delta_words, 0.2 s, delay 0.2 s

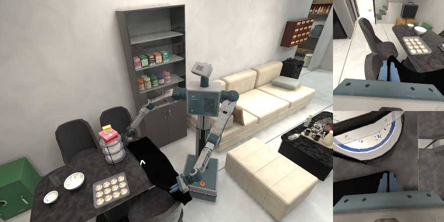R -574 1380 1441, -35 93 -14, -56 -9 83, 5. L -53 1119 683, -85 48 -19, -21 0 98, 6. Camera 2162, -4 55 83, 100 8 0

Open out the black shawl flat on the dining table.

R left 1 away 1 tipnear 1 cw 1 close 5 L left 30 up 7 near 7 ccw 2 tipleft 1 open 1
